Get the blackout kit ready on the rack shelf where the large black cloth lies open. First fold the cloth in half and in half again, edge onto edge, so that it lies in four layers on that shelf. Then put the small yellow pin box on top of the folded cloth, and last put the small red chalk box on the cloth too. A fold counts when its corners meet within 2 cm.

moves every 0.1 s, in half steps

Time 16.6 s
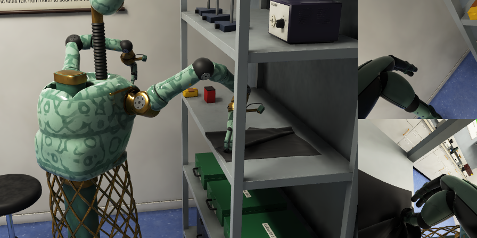C521 R543660612486599494466489407025t512520605i517558605m503558605e517592610 L446640754500600500499500400081t513510603i518411604m503411605e390590718

R496498499t501500500i500501500m500501500
R491488494500498500500
R489478494502494500500i500501500e487484503
R499480516502484498500e488482526
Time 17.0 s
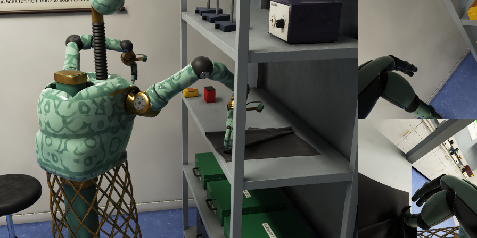C521 R542658612486599494468490406026t513520605i517558605m503558605e515590609 L446640754500600500499500400081t513510603i518411604m503411605e390591718

R513488542503474497500e499492541
R522492558505468497500e505502544
R525494563505464497500
R525496563505464495500
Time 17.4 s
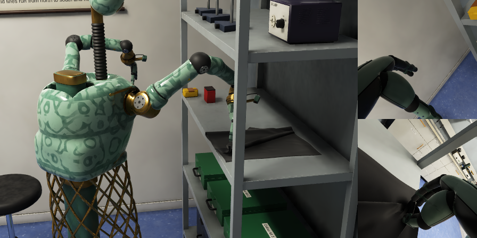C521 R547656623489599493490492401026t513520605i517558605m503559605e515589618 L446641754500600500499500400081t513510603i518411604m503411605e390591718

R526496561505466495500t500501500
R526494561505466495500
R525494563507464495500
R525494563507464495500
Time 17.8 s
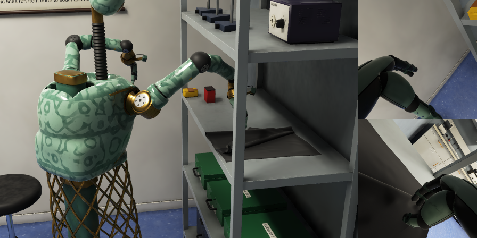C521 R554656637494600494517496402026t513520605i517558605m503559605e515590626 L446640754500600500499500400081t513510603i518411604m503411605e390590718

R525494563505464495500
R526494561505464495500
R526494561507464497500
R526494561507464495500
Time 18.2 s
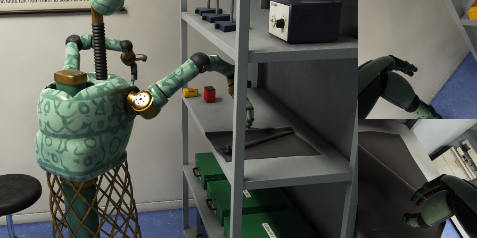C521 R560655652497600497543498410025t513521605i517558605m503559605e515593634 L446640754500600500499500400081t513510603i518411604m503411605e390590718

R526496561505466495500
R526500561505468495500
R526506559505472497500
R525520555503484497500
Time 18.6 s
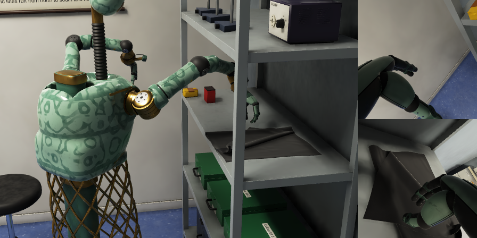C521 R567655666499600499563500423025t513521605i517558605m503559605e515598641 L446640754500600500499500400081t513510603i518411604m503411605e390590718

R522532550503494497500
R512526529
hold
hold
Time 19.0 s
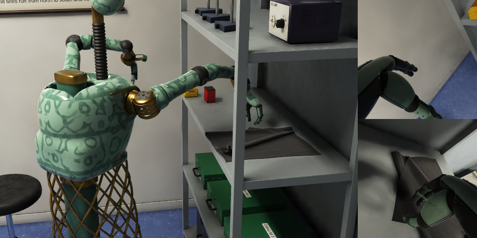C521 R570660674500600500566500424025t513521605i517558605m503559605e515608649 L446641755500600500499500400081t513510603i518411604m503411605e390590718

hold
hold
R495500495500500500500
R497508497i500499500m500499500
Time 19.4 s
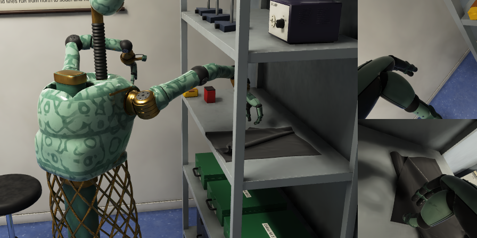C521 R570660673500600500566500424025t513521605i517558605m503559605e515608649 L446640754500600500499500400081t513510603i518411604m503411605e390590718

R498520498
R498526498
R497526495
R495520495
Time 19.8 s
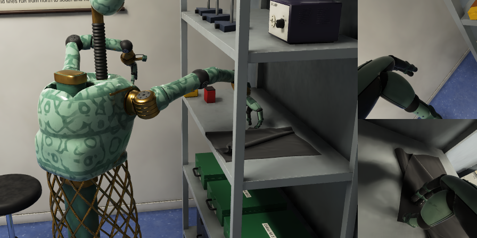C521 R571665674500600500566500424025t513521605i517558605m503558605e516612650 L446640754500600500499500400081t513510603i518411604m503411605e390590718

R493514494
R493508494t500503500i500499500m500499500
R495504493t500513497i500493498m500496499
R498504491t499505500i500496500m500495500
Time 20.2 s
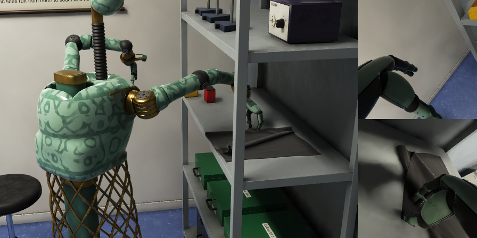C521 R571667673500600500566500424019t513524604i517556605m503556605e516613650 L446640754500600500499500400081t513510603i518411604m503411605e390590718

R500502492t500508498i500495499m500497499
R500502492t502520492i500487496m500493498
R498502491t505534481i499477490m501488495
R498500491t505531481i499479489m501488495
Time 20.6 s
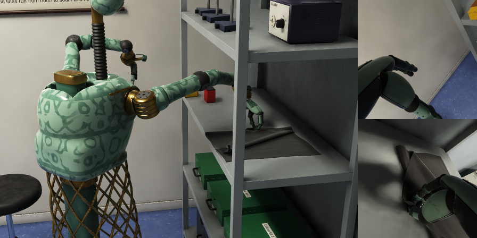C521 R572667673500600500566500424000t513537601i518548603m504548603e516613650 L446641754500600500499500400081t513510603i518411604m503411605e390591718

R498500491i498479489m500491496
R498500489
Rt505527482i498478488m500491496
R496500491
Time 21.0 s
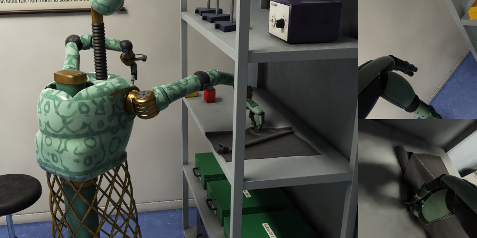C521 R573667672500600500566500424000t513539600i519548603m503546602e517613649 L446640754500600500499500400081t513510603i518411604m503411605e390590718

R495500493t505527482i498477488m501491496
R495494493498500500500i498476488
R498482491498498500500t506528482m501490496
R501472484500496498500t506528481i498475487
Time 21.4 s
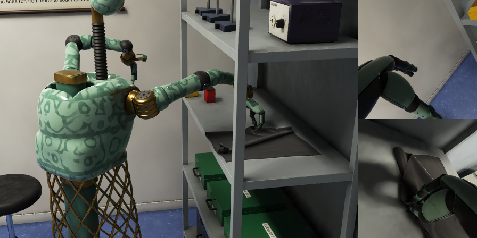C521 R573666671500600499566500425000t512539601i518548604m502545603e517612649 L446640754500600500499500400081t513510603i518411604m503411605e390590718

R505468477501496496500t506529480
R505474479499496496500i498474486m503490495
R499486487t506530480
hold
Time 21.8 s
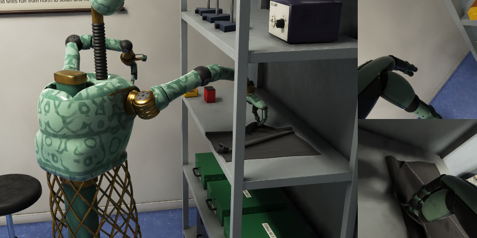C521 R575660668502600499568498427000t513539601i518547605m505545604e517607645 L446640754500600500499500400081t513510603i518411604m503411605e390590718

Rm500489494
Rt505530479i497474485m499488494
hold
Rt505531479
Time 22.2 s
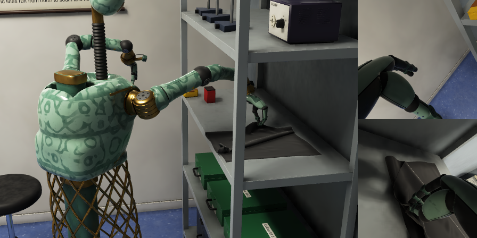C521 R575661668502600499568498427000t513539601i519547605m504545604e517607645 L446640754500600500499500400081t513510603i518411604m503411605e390590718

R493500492
R492500490t506531478
hold
Ri497473484m501487493
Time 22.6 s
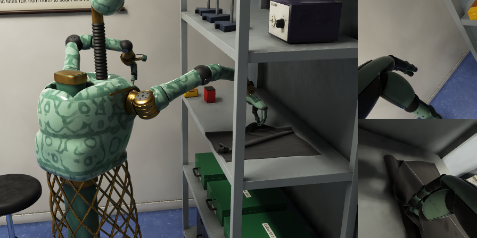C521 R575661667502600499568498427000t512540602i518547605m503545604e518606644 L446640754500600500499500400081t513510603i518411604m503411605e390590718

hold
hold
hold
hold
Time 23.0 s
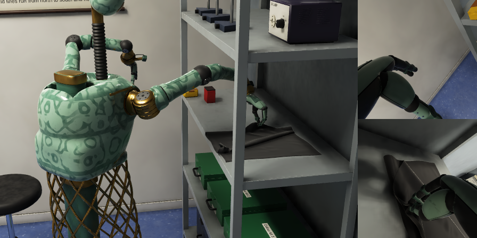C521 R575661667502600499568498427000t513539602i519546605m506545604e518606645 L446640754500600500499500400081t513510603i518411604m503411605e390590718

R516476475499494494500
R535456450497488487500
R543456436497484485500e505466460
R544464430497484485500
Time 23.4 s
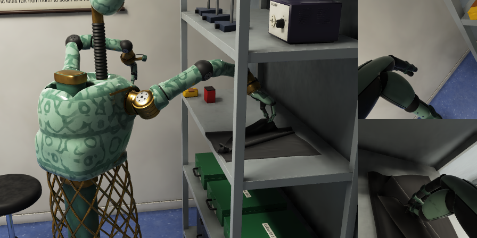C521 R584652657511599498574491433000t513540602i519546605m506545604e518600637 L446640754500600500499500400081t513510603i518411604m503411605e390590718

R544472428496484483500
R546480428496482483500
R548490429496482483500
R548500429494482482500
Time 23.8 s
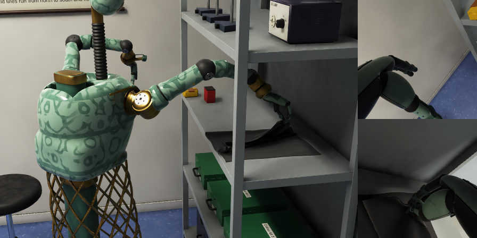C521 R595649641523597497580479444000t513539602i519546605m506545605e520597625 L446640754500600500499500400081t513510603i518411604m503411605e390590718

R546508428494482482500
R546516428496482483500
R544524432495482485500
R540530437495484485500
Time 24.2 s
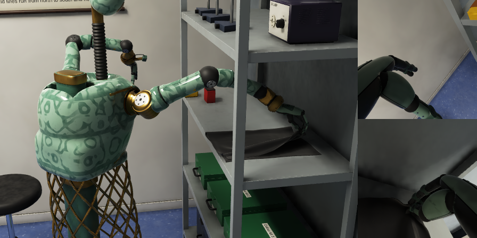C521 R606653626534594497584468457000t513539602i519546605m506545605e522600615 L446640754500600500499500400081t513510603i518411604m503411605e390590718

R535534444497486485500
R528536455497490487500
R514522472497494493500
hold
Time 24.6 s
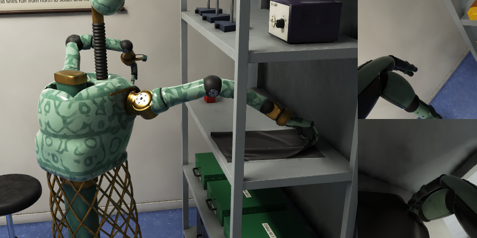C521 R613659618540592498585462463000t513539602i519546605m506545605e525607612 L446640754500600500499500400081t513510603i518411604m503411605e390591718

R494498499500500498500
hold
hold
hold
hold
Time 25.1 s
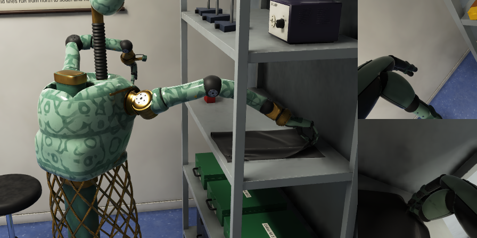C521 R612659618541591498585462463000t513539602i519546605m506545605e525607612 L446640754500600500499500400081t513510603i518411604m503411605e390590718

R496498501
hold
hold
hold
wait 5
